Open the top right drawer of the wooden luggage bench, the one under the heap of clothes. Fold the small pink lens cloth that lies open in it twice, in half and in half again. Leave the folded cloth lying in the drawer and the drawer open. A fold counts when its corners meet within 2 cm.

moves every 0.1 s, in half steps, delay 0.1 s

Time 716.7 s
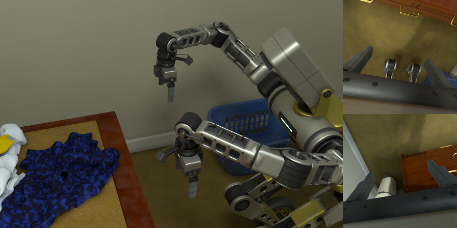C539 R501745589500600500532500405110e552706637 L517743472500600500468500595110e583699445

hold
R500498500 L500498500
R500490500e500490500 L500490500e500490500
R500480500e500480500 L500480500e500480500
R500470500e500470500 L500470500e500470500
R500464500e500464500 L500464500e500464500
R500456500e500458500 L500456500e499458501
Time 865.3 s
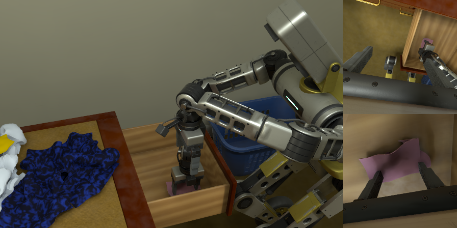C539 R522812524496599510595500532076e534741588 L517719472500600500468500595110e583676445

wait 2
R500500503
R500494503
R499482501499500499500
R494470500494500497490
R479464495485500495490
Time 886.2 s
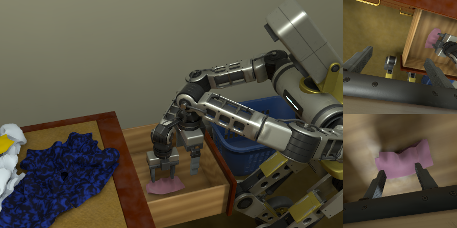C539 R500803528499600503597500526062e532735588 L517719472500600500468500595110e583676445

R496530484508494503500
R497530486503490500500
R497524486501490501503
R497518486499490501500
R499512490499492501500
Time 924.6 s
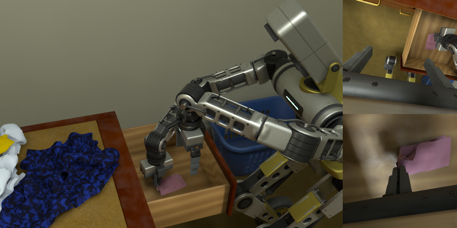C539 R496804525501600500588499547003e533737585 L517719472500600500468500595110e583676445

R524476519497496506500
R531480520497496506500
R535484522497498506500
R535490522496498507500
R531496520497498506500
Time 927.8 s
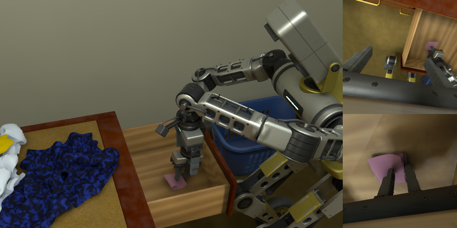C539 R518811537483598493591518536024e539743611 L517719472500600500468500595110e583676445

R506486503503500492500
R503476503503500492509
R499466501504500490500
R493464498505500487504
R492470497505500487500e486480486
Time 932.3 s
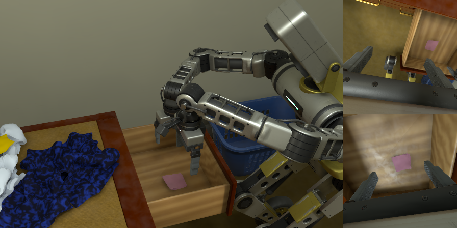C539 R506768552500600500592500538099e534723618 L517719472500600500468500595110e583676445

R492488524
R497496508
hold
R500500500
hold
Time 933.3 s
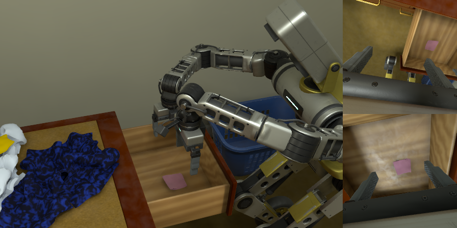C539 R505766555500600500592500538099e535722620 L517719472500600500468500595110e583676445

done
